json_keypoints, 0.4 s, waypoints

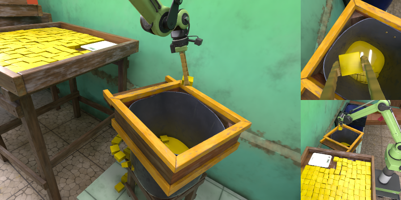R 849 -300 921, 12 -32 -94, -93 -36 0, 51. Camera 114 -558 1258, 73 44 -52, 56 -82 9
{"arm": {"points": [834.5, -261.6, 1033.9, 882.0, -287.3, 921.0, 816.2, -313.1, 921.3]}}

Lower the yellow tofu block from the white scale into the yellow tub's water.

{"arm": {"points": [838.7, -320.0, 906.7, 874.3, -358.9, 794.0, 808.4, -364.9, 794.6]}}
